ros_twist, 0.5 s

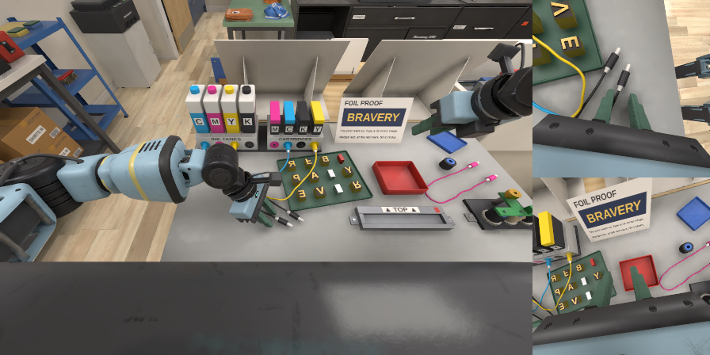R 491 -366 204, 50 0 -86, 0 -100 0, 32. L 360 -10 16, -15 -48 -86, -95 30 -1, 26. Base. Head 0 54. Camera 149 0 492, 58 0 -81, 0 -100 0

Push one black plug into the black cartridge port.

right_twist: {linear: {x: 0.000, y: 0.000, z: 0.000}, angular: {x: 0.00, y: 0.00, z: 0.00}}
right_gripper: {position: 0.032}
left_twist: {linear: {x: -0.006, y: -0.035, z: 0.001}, angular: {x: 0.00, y: 0.01, z: -0.27}}
left_gripper: {position: 0.026}
cmd_vel: {linear: {x: 0.000, y: 0.000}, angular: {z: 0.000}}
head: {pan: 0.00, tilt: 0.00}
